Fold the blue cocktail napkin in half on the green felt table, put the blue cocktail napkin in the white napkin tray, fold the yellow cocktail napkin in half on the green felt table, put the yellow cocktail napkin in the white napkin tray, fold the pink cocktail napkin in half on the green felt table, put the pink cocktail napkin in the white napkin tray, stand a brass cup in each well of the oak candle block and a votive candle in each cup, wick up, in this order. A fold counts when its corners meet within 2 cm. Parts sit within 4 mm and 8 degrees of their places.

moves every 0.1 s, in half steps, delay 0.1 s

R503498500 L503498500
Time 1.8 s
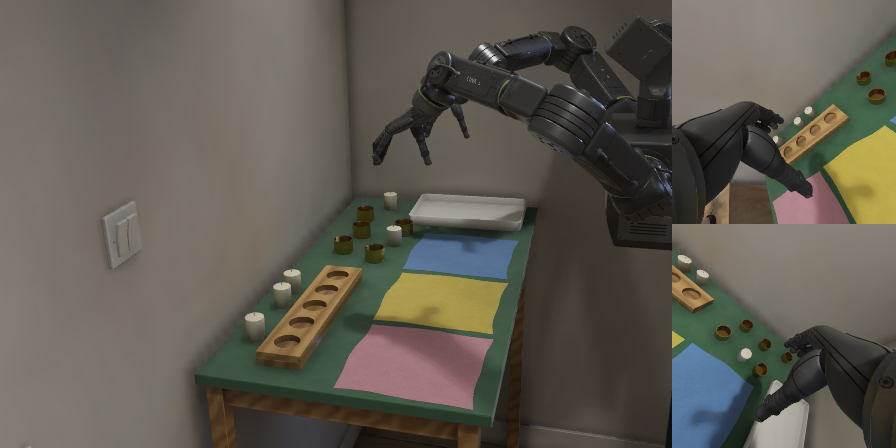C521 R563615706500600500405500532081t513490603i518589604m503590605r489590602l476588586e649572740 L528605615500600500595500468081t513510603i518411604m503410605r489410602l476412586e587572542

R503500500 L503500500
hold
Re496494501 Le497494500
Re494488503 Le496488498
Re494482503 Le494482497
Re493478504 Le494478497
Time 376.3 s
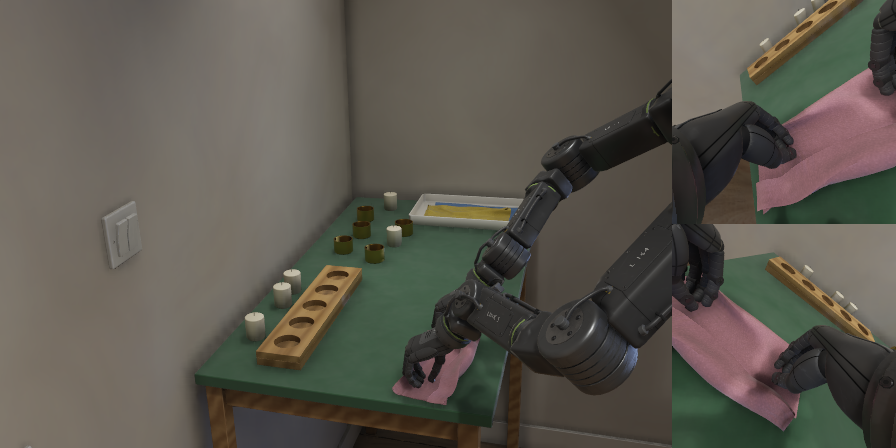C521 R546686574495599487405500532004t512531604i517548605m503548605r490549602l476551592e617615626 L531686543504599513595500468004t513469604i517452605m503452605r489451602l476449591e573625458

L501500499
R501502499 L501502499
R501504499 L503504500
R501506499 L503504500
R501506499 L503506500
L503504500
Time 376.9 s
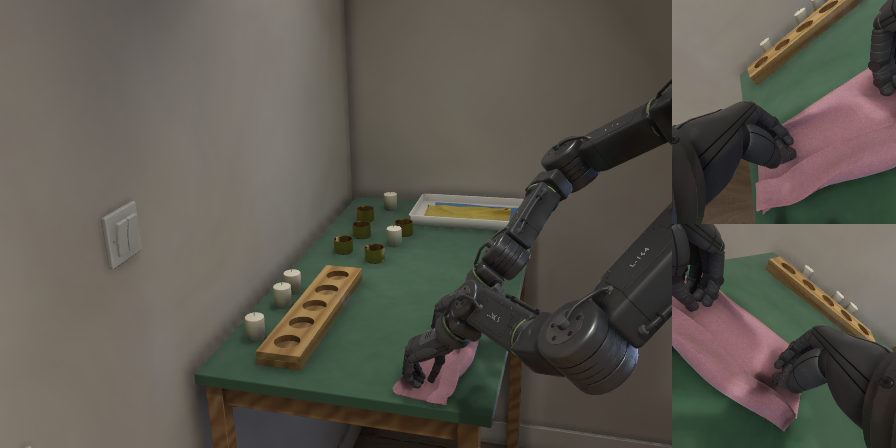C521 R546686574495599487405500532004t512531604i517548605m503548604r490549602l476551592e617615626 L531686543504599513595500468004t513469604i517452605m503452604r489451602l476449591e573625459

hold
hold
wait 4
Rt498484500i500506500m501508500r500507500
Rt498483500r501508500
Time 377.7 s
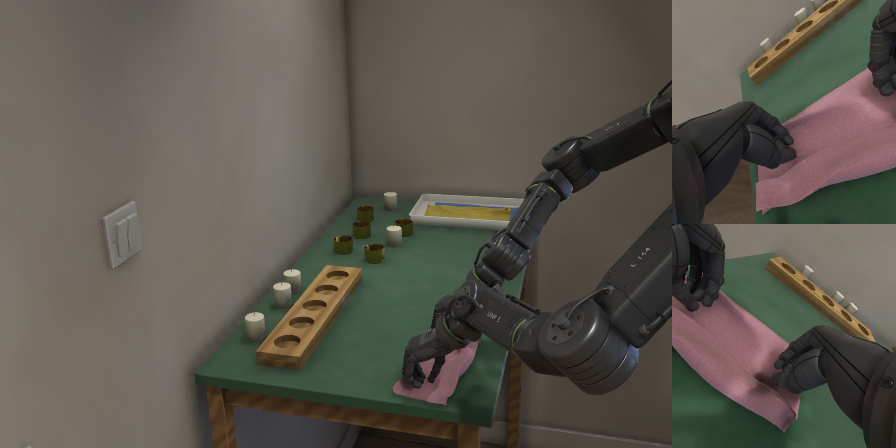C521 R546687574495599487405500532005t512530604i517548605m503547604r490548602l476551592e617615626 L531687543504599513595501468004t512469604i517452605m503452604r489451602l476449591e573625459

Ri500506500m501508501r501509501
Ri500508500m500510502r500510501
Ri500508501m500510502r499510501
Ri500509501m500510502r499510501
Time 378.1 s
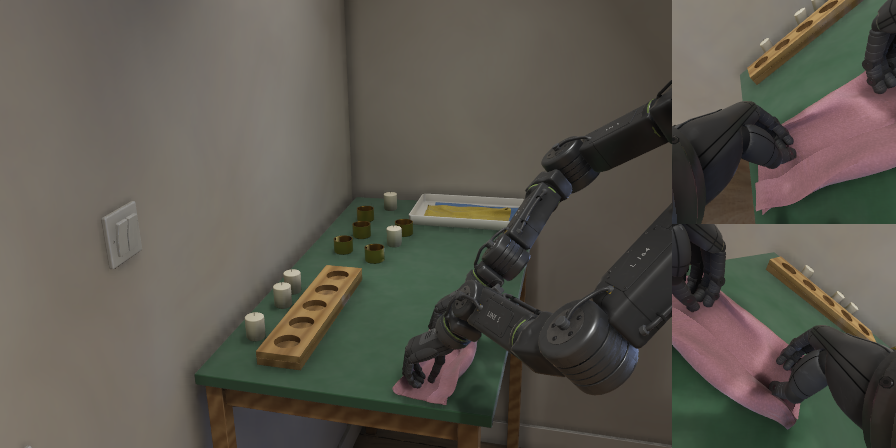C521 R546687574495599487405500532025t511518604i517557605m504555604r490557602l476551592e617615626 L531687543504599513595501468004t512469604i517452605m503452604r489451602l476449591e573625459

Ri500509500m500511502r499510501
Ri500508499m499511501r499510500
Ri500507499m499510501
hold
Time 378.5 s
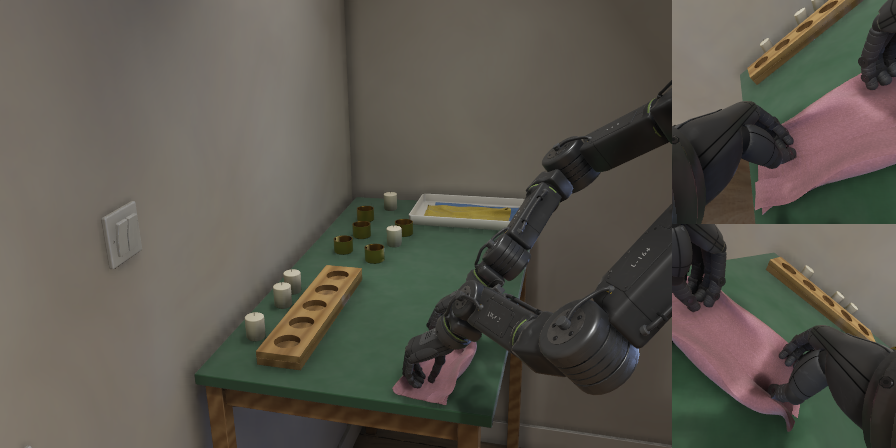C521 R546686574495599487405500532037t510515604i517567605m504563604r490565602l476551592e617615626 L531686543504599513595501468004t513469604i517452605m503452604r489451602l476449591e573625459

hold
hold
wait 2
Lt499514500i500494500m500492500r501493500
Lt498516500r501492500
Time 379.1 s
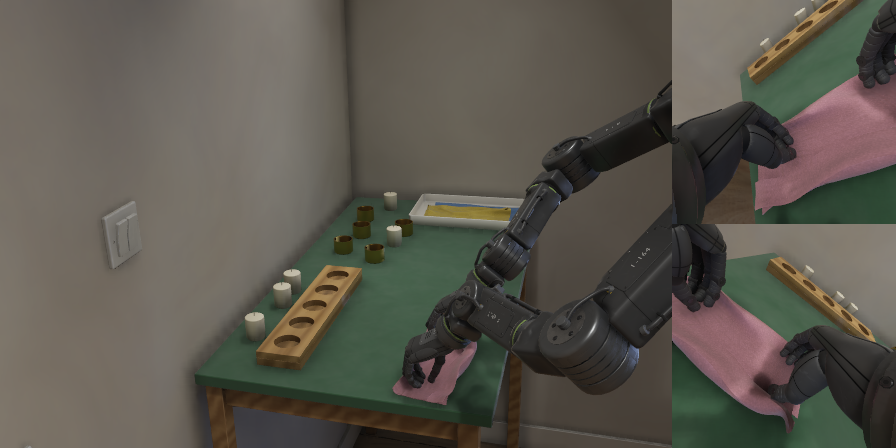C521 R546686574495599487405500532039t510515604i517570605m503564604r489569602l476551592e617615626 L531687543504599513595501468004t512469604i517452605m503452604r489451602l476449591e573625459

Lt498516500i500493500m501492501r501492500
Li500492500m500490501r500490501
Li500491501m500490502r500490501
Li500490501m500490502r500490501
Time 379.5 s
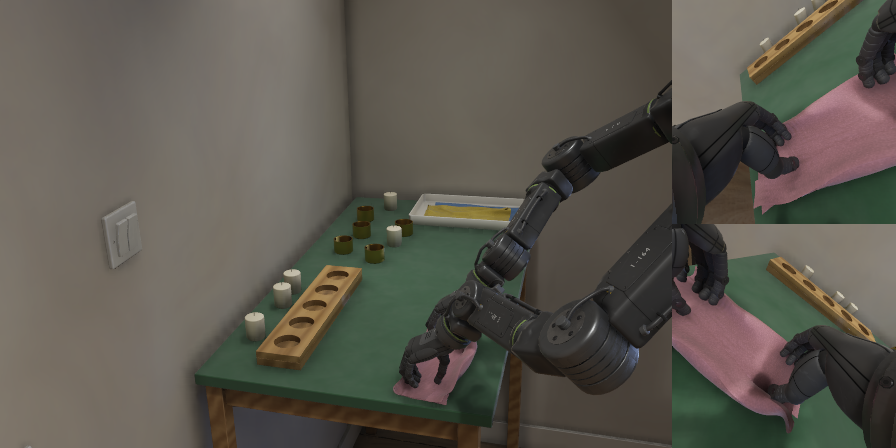C521 R546686574495599487405500532039t510515604i517570605m503564604r489569602l476551592e617615626 L531687543504599513595500468026t511481604i517443605m504443604r490441602l476449591e573625459

Li500490500m500489501r499490500
Li500492499m500489501
hold
hold
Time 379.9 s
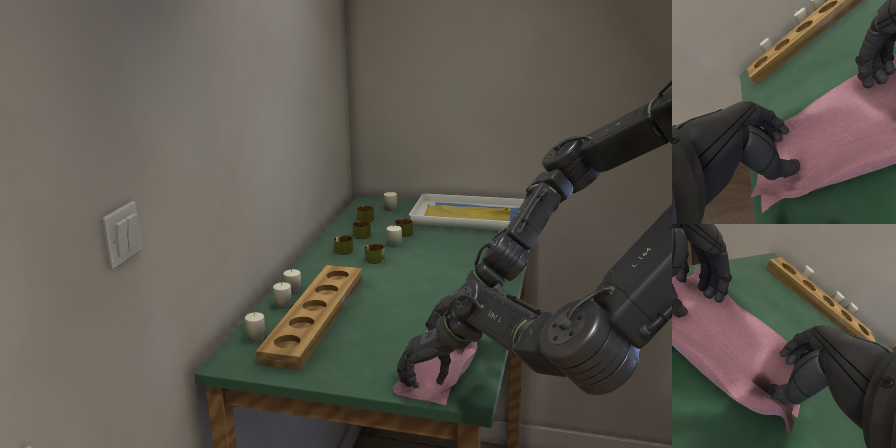C521 R546686574495599487405500532039t510515604i517570605m503565604r489569602l476551592e617615626 L531687543504599513595500468037t511484604i517432605m504436604r489432602l476449591e573625459

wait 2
R500506503500502497500 L500504500500500497500
R500506503499502496500 L500504500499502496500
R500506503497502494500 L500504500497502494500
R500506503497500494500 L500504500497500494500
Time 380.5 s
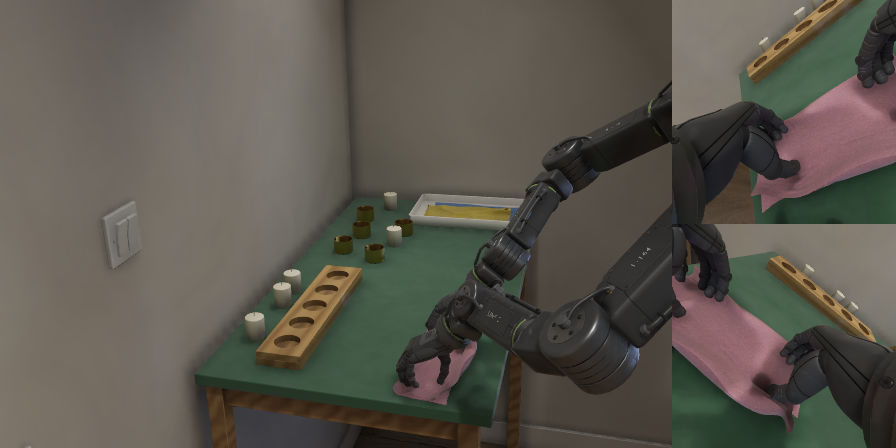C521 R546686574496599487405501533040t510515604i517570605m503565604r489569602l476551592e616615626 L531686543505599513595499467040t510485604i517431605m504435604r489431602l476449591e573625459

hold
hold
hold
hold
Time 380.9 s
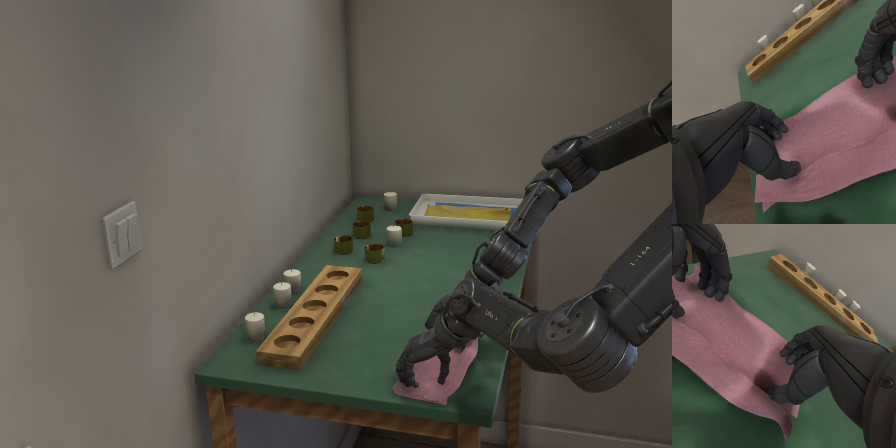C521 R546686574498599486405502532041t510514604i517570605m503565604r489569601l476551592e616615626 L531686543507599512595497468041t510486604i517430605m504434604r489430602l476449591e572625459

hold
Rt499490500i500507500m500509501r500509501
Rt498487500i500503501m500513501r500511500
Ri500502501m500513501r500511500
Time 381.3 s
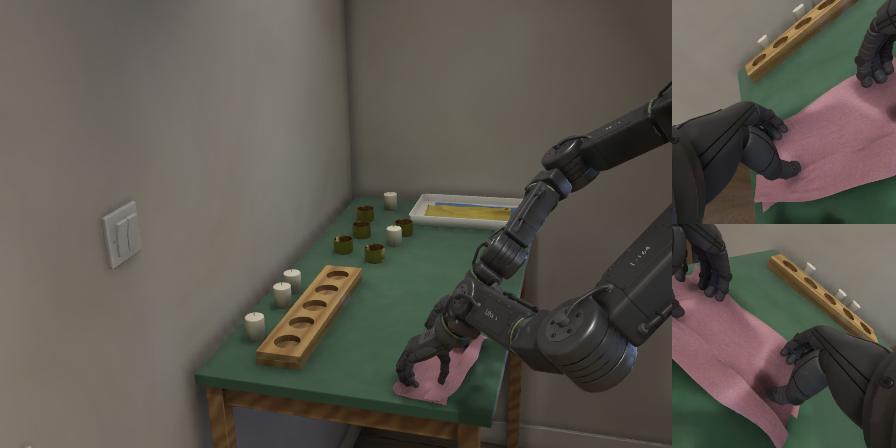C521 R546686574498599486405502532048t509509604i517573605m503567604r490571602l476551592e616615626 L531686543507599512595497468041t510486604i517430605m504434604r489430602l476449591e572625459

Rt499494500i500501501m500513501r500510500
Ri500503500m500513500r500507500
Ri500504500r500506500
Ri500504500r500505500
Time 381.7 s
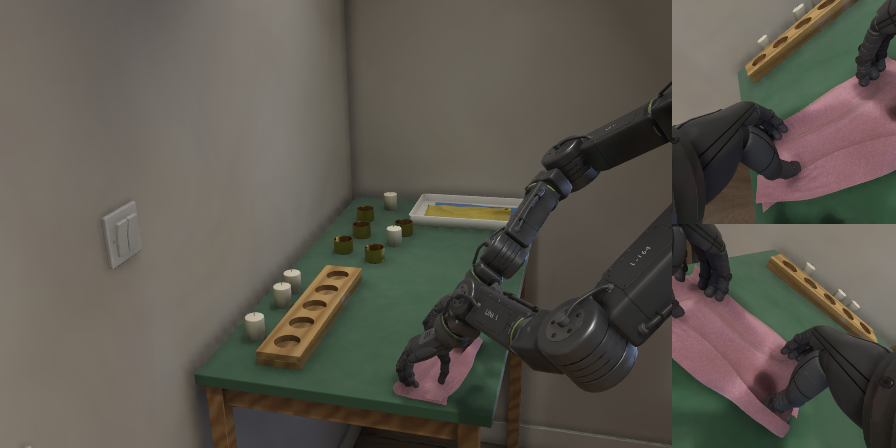C521 R546686574497599486405502532063t508501604i517576606m504577604r490580602l476551592e616615626 L531686543507599512595497468041t510486604i517430605m504434604r489430602l476449591e572625459

Rm500507501r500505500
Ri500503500
Ri500503500r499504500
Ri500503500r499504500
Ri500504499m500505501
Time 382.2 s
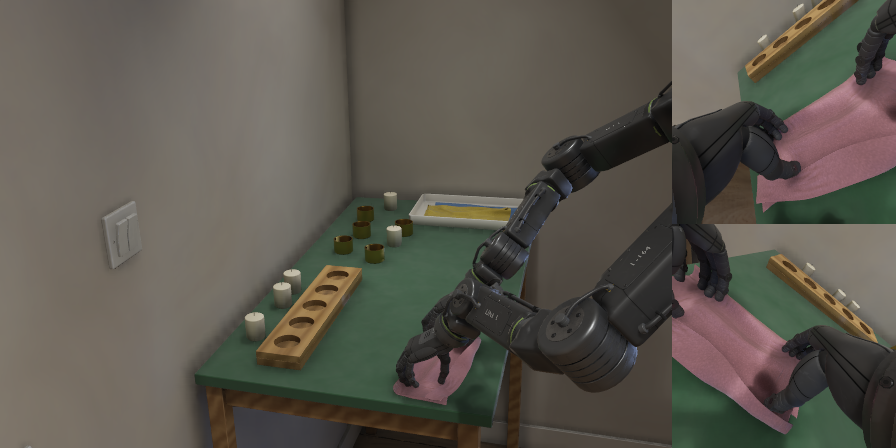C521 R546686574497599486405502532068t508501604i517581606m504581604r490586602l476551592e616615626 L531686543507599512595497468041t510486604i517430605m504434604r489430602l476449591e572625459

Ri500505499r500503500
Ri500505499
Ri500504499m499505501
Ri500503499 Lt499508500i500493500m500491501r500491500
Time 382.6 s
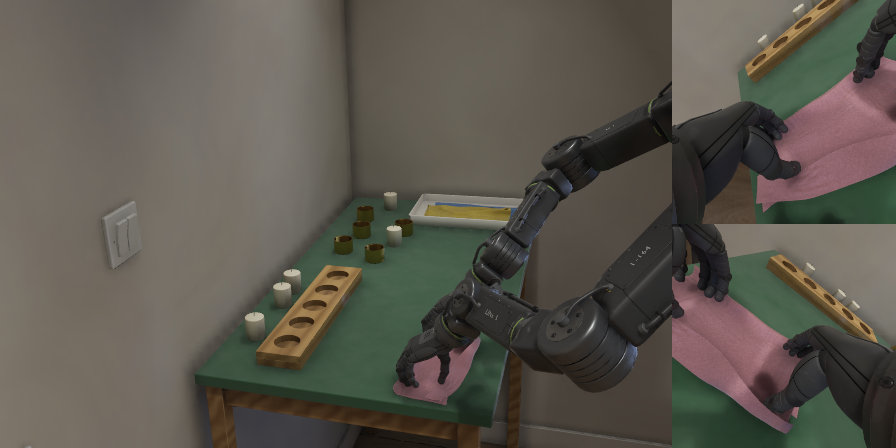C521 R546686574497599486405502532071t508501604i518586605m504582604r490588602l476551592e616615626 L531686543507599512595497468041t510486604i517430605m504434604r489430602l476449591e572625459

Lt498513500i500498501m500487501r501488500
Rm500505501 Li500498501m500487501
Lt499508500i500499501m500487501r500492500
Li500497501m500488501r500494500
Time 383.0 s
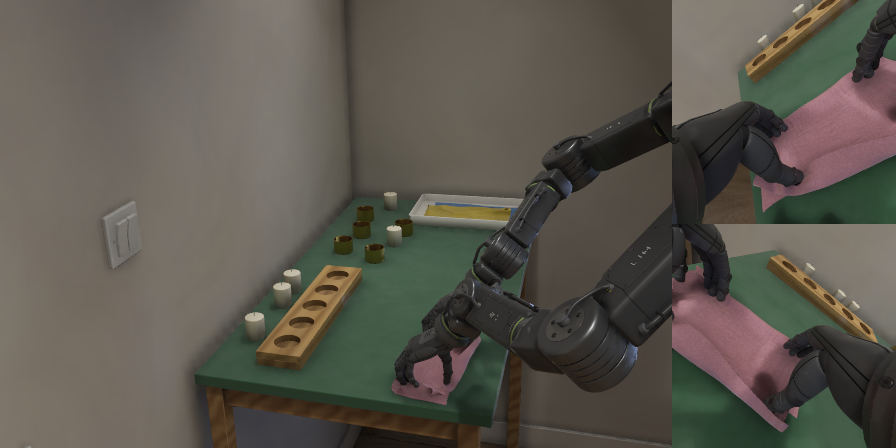C521 R546686574497599486405502532071t508501604i518587605m504582604r490589602l476551592e616615626 L531686543507599512595497468057t509497604i517427606m504427604r490420602l476449591e572625459

Li500496500m500488500r500495500
Li500496500r500495500
Li500495500r500495500
hold
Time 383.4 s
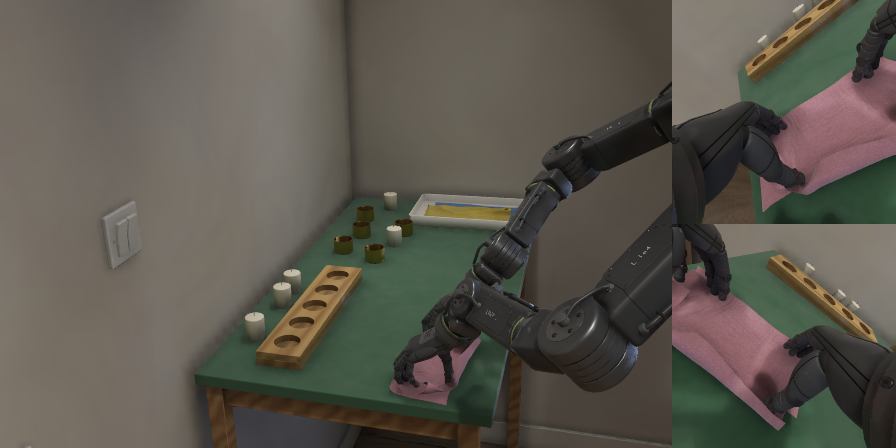C521 R546686574497599486405502532071t508501604i518587605m504582604r490589602l476551592e616615626 L531686543507599513595497468063t509499605i518422606m504423604r490414602l476449591e572625459

Li500496500
Li500495499
Li500494499
Li500494499
hold
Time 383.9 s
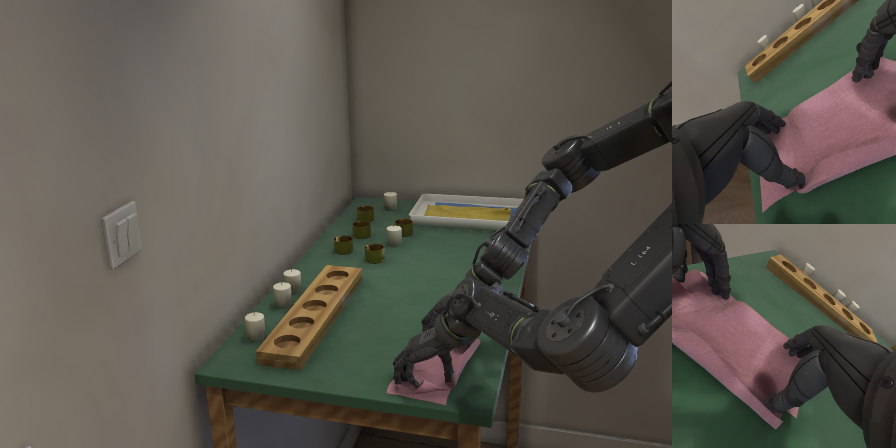C521 R546686574497599486405502532071t508501604i518587605m504582604r490589602l476551592e616615626 L531686543507599513595497468068t509499605i518415606m504421604r490411602l476449591e572625459

hold
hold
Li500501501
Rt498490499
Rt498487498 Li500500501
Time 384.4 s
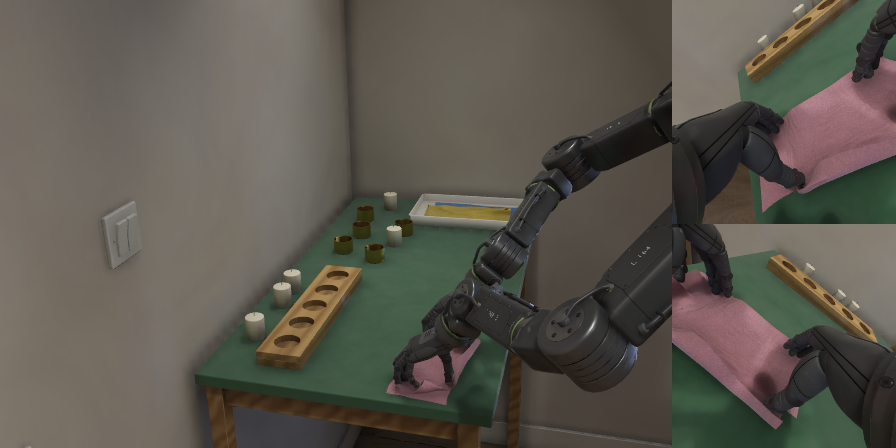C521 R546686574497599486405502532071t508501604i518587605m504582604r490589602l476551592e616615626 L531686543507599513595497468070t509499605i518412604m504421604r490411602l476449591e572625460

Rt498487497 Li500499500
hold
hold
hold
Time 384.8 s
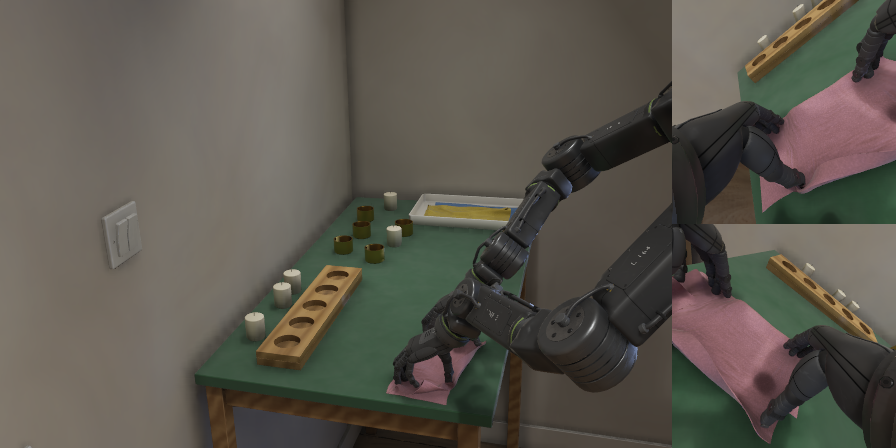C521 R546686574497599486405502532081t506487601i518587605m504582604r490589602l476551592e616615626 L531686543507599513595497468070t509499605i518412605m504421604r490411602l476449591e572625460

hold
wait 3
Lt497512498
Lt497514497
Lt497514496
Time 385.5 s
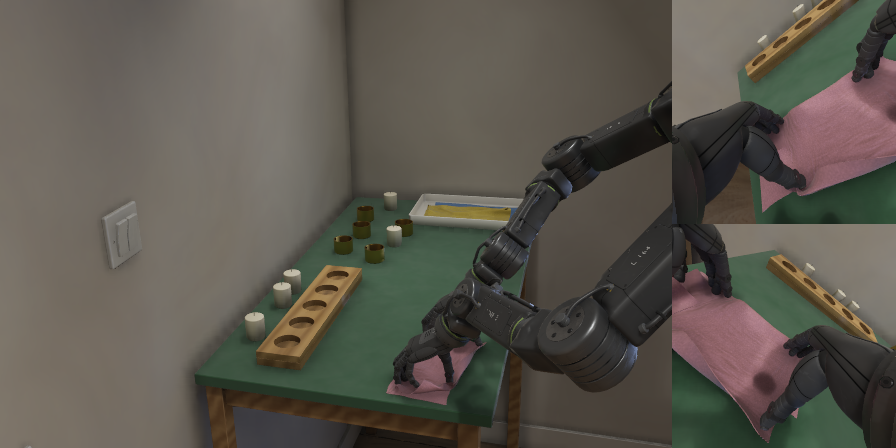C521 R546686574497599486405502532081t506486601i518587605m504582604r490589602l476551592e616615626 L531686543507599513595497468076t509504604i518412605m504421604r490411602l476449591e572625460

hold
Lt499503499
hold
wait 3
L499496499
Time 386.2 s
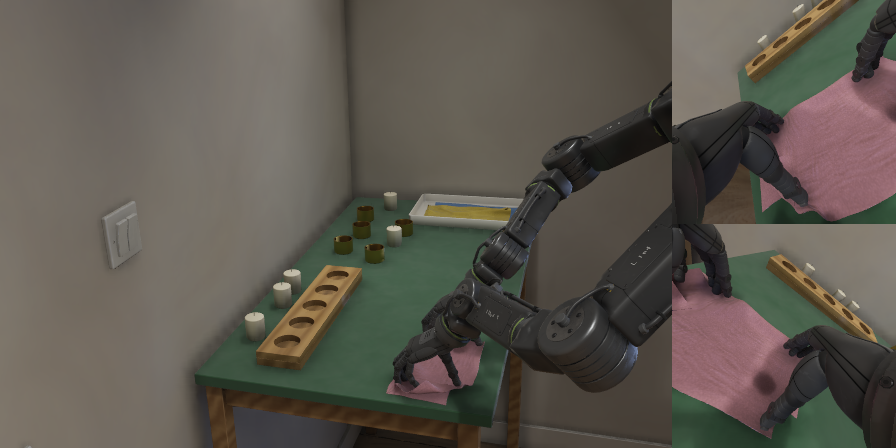C521 R546686574497599486405502533081t506486601i518587605m504582604r490589602l476551592e616615626 L531686543507599513595498468081t506514601i518412605m504420604r490411602l476449591e572625459

L500488497499502499500
L503474494499510499500m499494501
L509464492497520497500m499496501
L509466489496530498500m500497501
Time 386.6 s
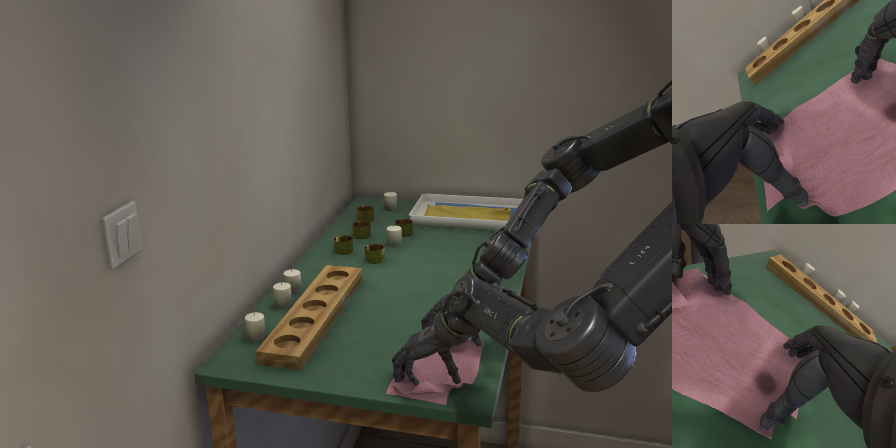C521 R546686574497599486405502533081t506486601i518587605m504581604r490589602l476551592e616615626 L531684543508599512594497465081t506514601i518412605m503414605r490411602l476449591e572624459

L508472488493536498500
L506482489494534500500m500499500
hold
L502496496499512499500
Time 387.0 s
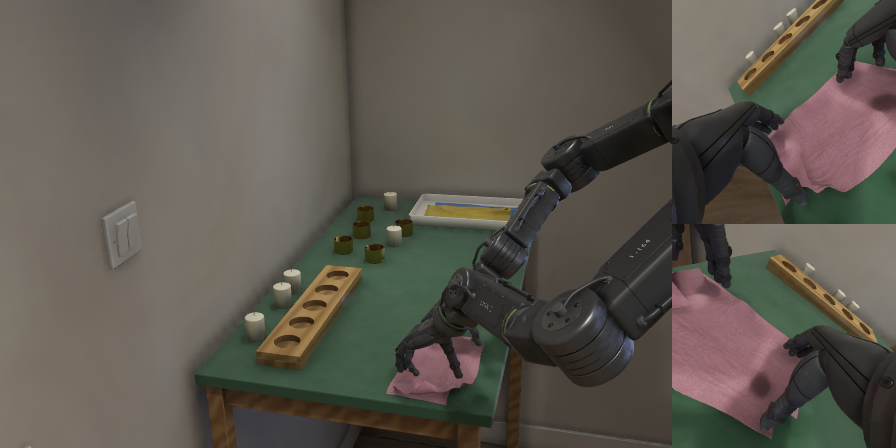C521 R546686574497599486405502533081t506486601i518587605m504582604r490589602l476551592e616615626 L533680541510599507586495449081t506514601i518412605m503412605r490411602l476449591e569619455

hold
hold
hold
R500500500500500500500
hold
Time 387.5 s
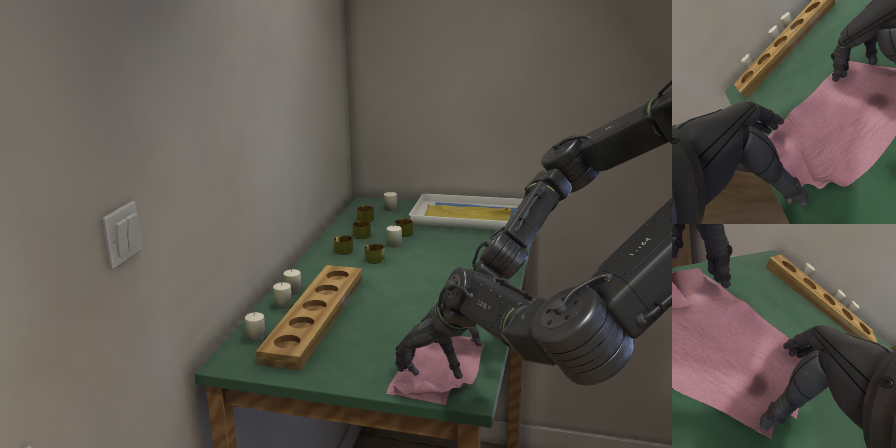C521 R546686574497599486405502533081t506486601i518587605m504582604r490589602l476551592e616615626 L533679540511599506584494446081t506514601i518412605m503411605r490411602l476449591e569618454

Rm499506501
hold
hold
Rm500503500
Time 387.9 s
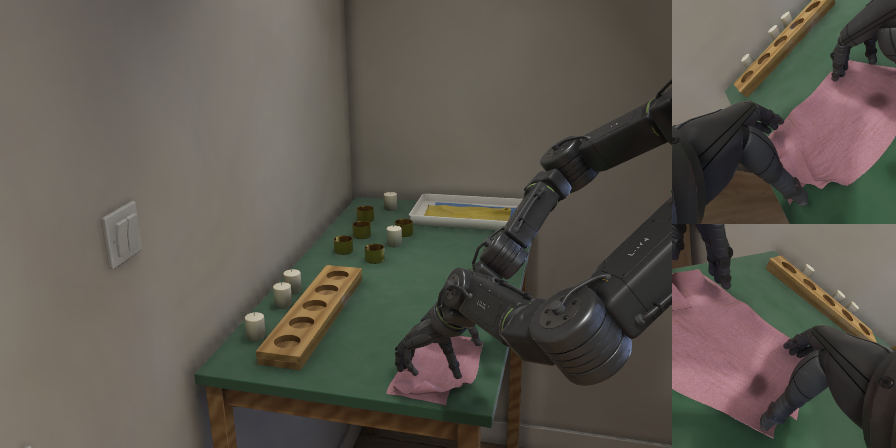C521 R546686574497599486405501532081t506486601i518587605m504585605r490589602l476551592e616615626 L533680540511599506584494446081t506514601i518412605m503411605r490411602l476449591e569618454

Lt507495503i500501500m500501500r500501500l499492502
L501498499499510501500t507496502i500499500m500499500r500499500l499467497
L503498494497522500500l500469496
L503496492496532501500l501480495
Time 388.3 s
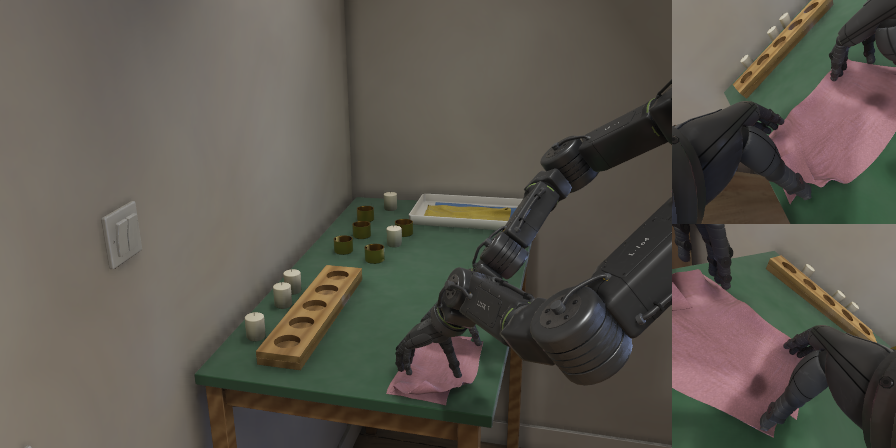C521 R546686574497599486405501532081t506486601i518587605m504586605r490589602l476551592e616615626 L533679540511599506582494444081t512510603i518412604m503411605r490411602l474428593e569618454

L502496490494538500500l502491496
L502496490494540500500l501494497
L502496490494540500500
L502496490494540500500
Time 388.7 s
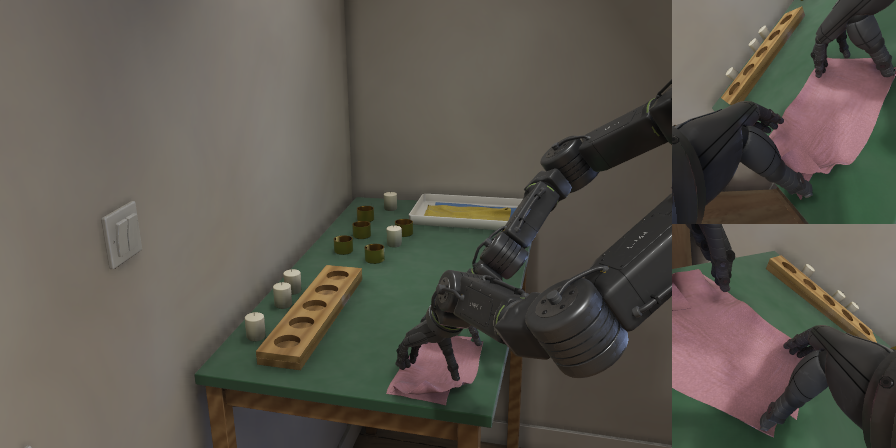C521 R546686574497599486405501532081t506486601i518587605m504586605r490589602l476551592e616615626 L533679538511599500569492428081t513510603i518411604m503411605r490410602l477414587e567614452

L502494490494540500500
L503496489494540500500
L505494490494540500500
L505496490494538500500
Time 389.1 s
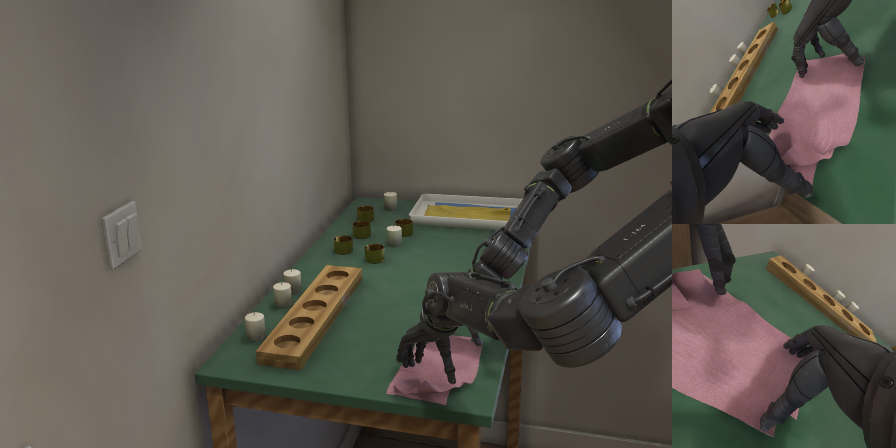C521 R546686574497599486405501532081t506486601i518587605m504586605r490589602l476551592e616615626 L533679537510599494550490414081t513510603i518411604m503411605r490410602l477412586e564610452

L503496492496536498500
L503496492496530498500
L503496494496524498500
L503498497497516500500
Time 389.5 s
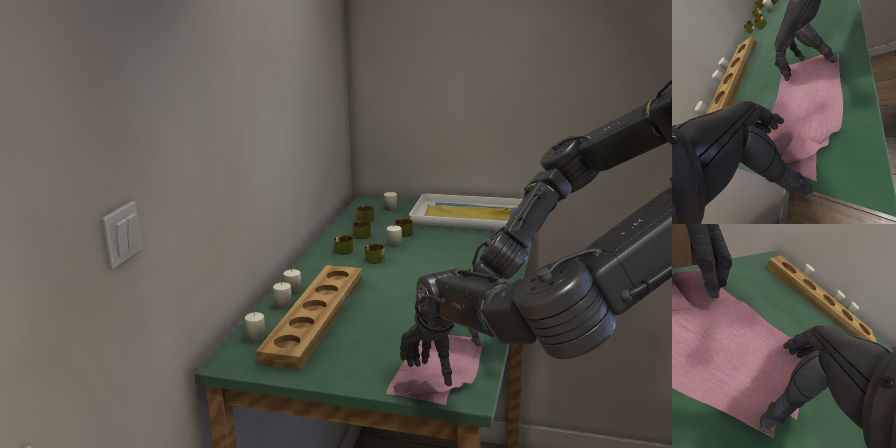C521 R546686574497599486405501532081t506486601i518587605m504586605r490589602l476551592e616615626 L534678535509599490532487406081t513510603i518411604m503411605r490410602l477412586e563608452

hold
hold
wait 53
L501504499
L501512499
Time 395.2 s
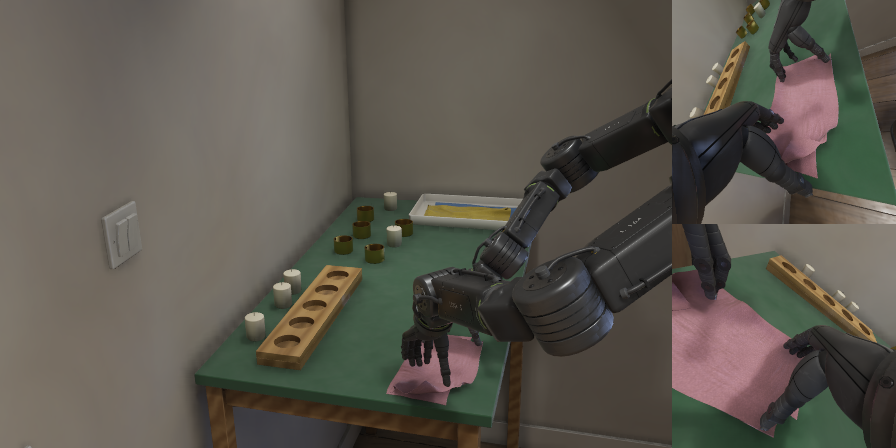C521 R546686574497599486405501532081t506486601i518587605m504586605r490589602l476551592e616615626 L534678535509599488527486405081t513510603i518411604m503411605r490410602l477412586e562607453

L503520497
L503526497e500506508
L506526492
L508524485
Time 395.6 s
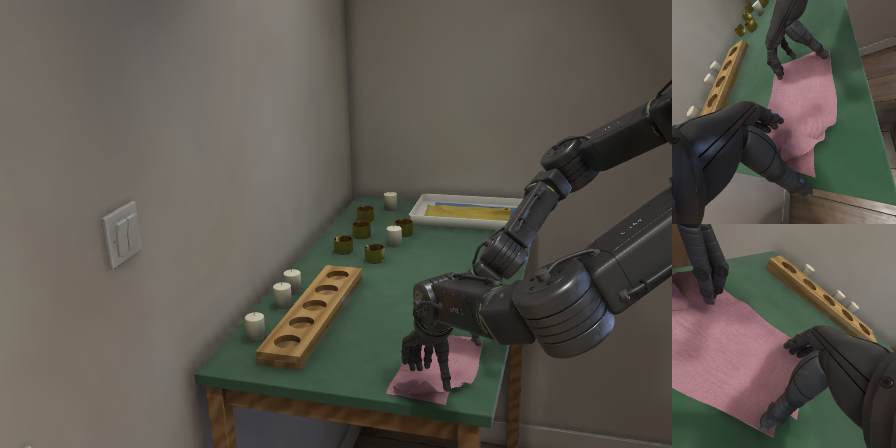C521 R546686574497599486405501532081t506486601i518587605m504586605r490589602l476551592e616615626 L534681534509599488527486405081t513510603i518411604m503411605r490410602l477412586e563608453

L511514476
L511508471
L513502467
L513500467
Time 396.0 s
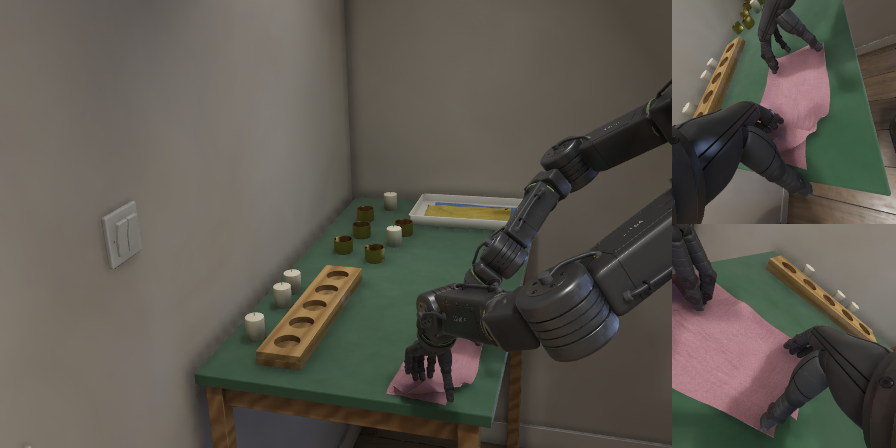C521 R546686574497599486405501532081t506486601i518587605m504586605r490589602l476551592e616615626 L535684531509599488527486405081t513510603i518411604m503411605r490410602l477412586e564608451

L511500465
L511500468
L511500468
L513498467
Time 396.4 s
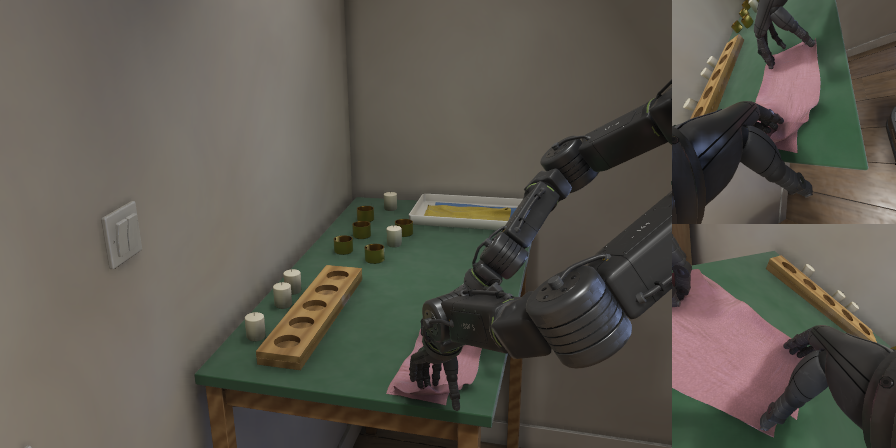C521 R546686574497599486405501532081t506486601i518587605m504587605r490589602l476551592e616615626 L536684525508599488528486405081t513510603i518411604m503411605r490410602l477412586e565608446

L513498467
L513498467499500499500
L511500468
L511500471
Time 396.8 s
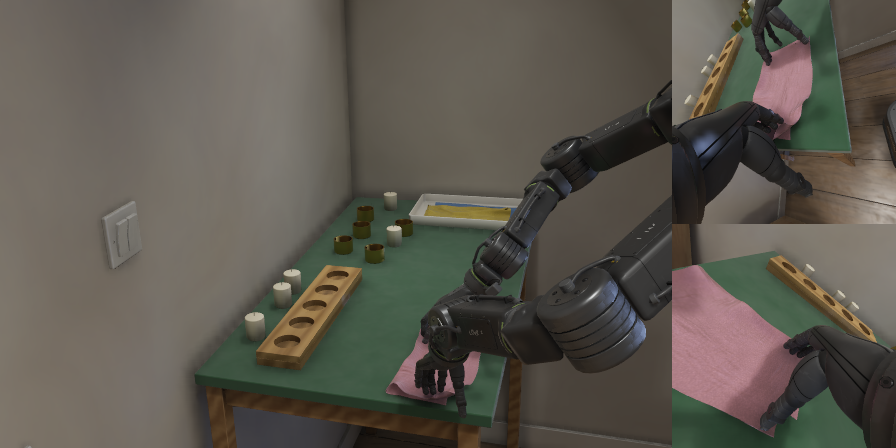C521 R546686574497599486405501532081t506486601i518587605m504587605r490589602l476551592e616615626 L538684520509599488528486405081t513510603i518411604m503411605r490410602l477412586e567606441

L509500478
L509498483
hold
L504498496
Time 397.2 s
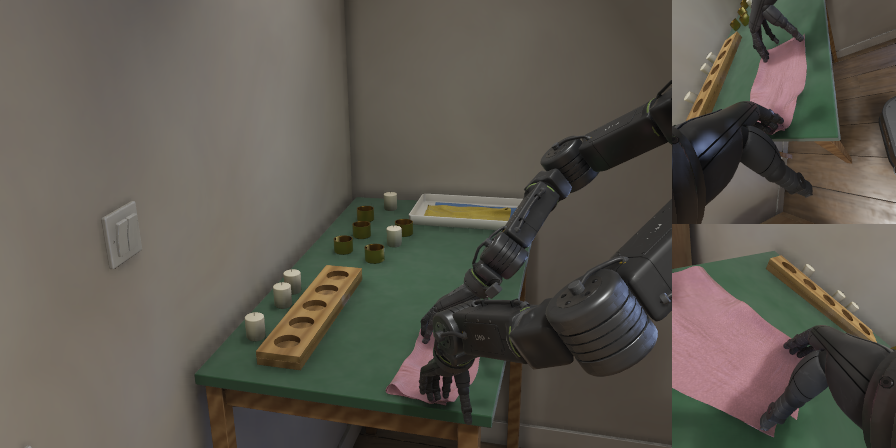C521 R546686574497599486405501532081t506486601i518587605m504587605r490589602l476551592e616615626 L540684516509599488528486405081t513510603i518411604m503411605r490410602l477412586e569605438

hold
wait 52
L501500499
L503500489
L505502479
